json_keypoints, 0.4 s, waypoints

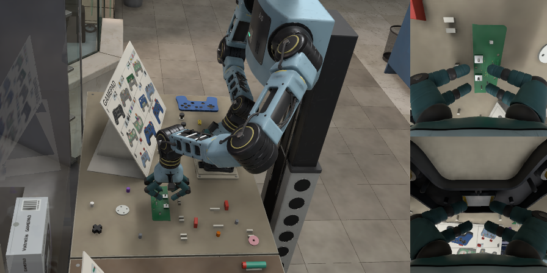R 220 2 23, 51 0 -86, -1 100 0, 31, tips 19 -24 110, 19 23 109, -19 17 107, -19 -18 107. L 362 213 23, 0 0 -100, 100 0 0, 23, tips 19 20 110, 19 -20 110, -19 -20 110, -19 20 110. Base. Camera 520 1326 1069, -18 -79 -58, -98 13 12
{"right": {"points": [159.4, 1.3, 126.2, 220.5, -23.8, 22.8, 220.2, 26.9, 22.7], "thumb": [18.6, -23.6, 109.6], "index": [18.6, 23.3, 109.4], "middle": [-18.6, 16.9, 106.6], "ring": [-18.6, -17.9, 107.0]}, "left": {"points": [362.1, 213.1, 143.3, 383.6, 213.1, 23.3, 340.2, 213.3, 23.4], "thumb": [18.6, 19.7, 109.6], "index": [18.6, -19.9, 109.6], "middle": [-18.6, -19.6, 109.5], "ring": [-18.6, 19.7, 109.5]}, "base": [0.0, 0.0, 0.000]}

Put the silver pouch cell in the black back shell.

{"right": {"points": [159.4, 1.3, 134.1, 220.4, -16.4, 30.8, 220.2, 19.5, 30.7], "thumb": [18.6, -19.5, 108.3], "index": [18.6, 16.4, 105.6], "middle": [-18.6, 16.7, 106.5], "ring": [-18.6, -17.8, 107.1]}, "left": {"points": [362.0, 213.6, 142.9, 383.5, 213.5, 22.8, 340.1, 213.6, 22.9], "thumb": [18.6, 19.7, 109.5], "index": [18.6, -19.5, 109.5], "middle": [-18.6, -19.7, 109.4], "ring": [-18.6, 19.7, 109.4]}}
